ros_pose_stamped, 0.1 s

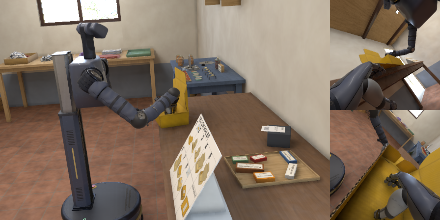R 491 18 797, 1 0 -100, -19 98 0, 80, tips 15 0 125, 21 95 126, 4 94 125, -13 97 121, -28 97 106. L 352 333 698, 33 -87 -38, -14 35 -93, 83, tips 15 3 124, 21 -96 125, 4 -95 125, -12 -96 122, -27 -94 107. Base. Camera 386 -2010 1517, 4 95 -31, 100 -6 -6
right_pose: {position: {x: 0.4910, y: 0.0183, z: 0.7966}, orientation: {x: -0.094, y: 0.996, z: 0.002, w: 0.003}}
right_gripper: {position: 0.0798}
right_thumb: {thumb_x: 0.0146, thumb_y: -0.0004, thumb_z: 0.1247}
right_index: {index_x: 0.0212, index_y: 0.0951, index_z: 0.1256}
right_middle: {middle_x: 0.0041, middle_y: 0.0937, middle_z: 0.1246}
right_ring: {ring_x: -0.0126, ring_y: 0.0965, ring_z: 0.1214}
right_little: {little_x: -0.0276, little_y: 0.0969, little_z: 0.1062}
left_pose: {position: {x: 0.3524, y: 0.3334, z: 0.6977}, orientation: {x: -0.152, y: 0.816, z: -0.549, w: 0.099}}
left_gripper: {position: 0.0832}
left_thumb: {thumb_x: 0.0153, thumb_y: 0.0027, thumb_z: 0.1242}
left_index: {index_x: 0.0208, index_y: -0.0958, index_z: 0.1250}
left_middle: {middle_x: 0.0042, middle_y: -0.0952, middle_z: 0.1246}
left_ring: {ring_x: -0.0124, ring_y: -0.0961, ring_z: 0.1220}
left_little: {little_x: -0.0267, little_y: -0.0936, little_z: 0.1075}
base: {forward: 0.0000, left: 0.0000, turn_left: 0.000}

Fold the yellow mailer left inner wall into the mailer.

right_pose: {position: {x: 0.4905, y: 0.0169, z: 0.7895}, orientation: {x: -0.094, y: 0.996, z: -0.003, w: -0.001}}
right_gripper: {position: 0.0818}
right_thumb: {thumb_x: 0.0147, thumb_y: -0.0016, thumb_z: 0.1245}
right_index: {index_x: 0.0212, index_y: 0.0953, index_z: 0.1256}
right_middle: {middle_x: 0.0041, middle_y: 0.0958, middle_z: 0.1255}
right_ring: {ring_x: -0.0125, ring_y: 0.0964, ring_z: 0.1211}
right_little: {little_x: -0.0275, little_y: 0.0972, little_z: 0.1056}
left_pose: {position: {x: 0.3534, y: 0.3339, z: 0.7075}, orientation: {x: -0.152, y: 0.816, z: -0.549, w: 0.099}}
left_gripper: {position: 0.0831}
left_thumb: {thumb_x: 0.0153, thumb_y: 0.0021, thumb_z: 0.1242}
left_index: {index_x: 0.0207, index_y: -0.0954, index_z: 0.1250}
left_middle: {middle_x: 0.0043, middle_y: -0.0954, middle_z: 0.1246}
left_ring: {ring_x: -0.0124, ring_y: -0.0963, ring_z: 0.1220}
left_little: {little_x: -0.0275, little_y: -0.0970, little_z: 0.1057}
base: {forward: 0.0001, left: 0.0000, turn_left: 0.000}
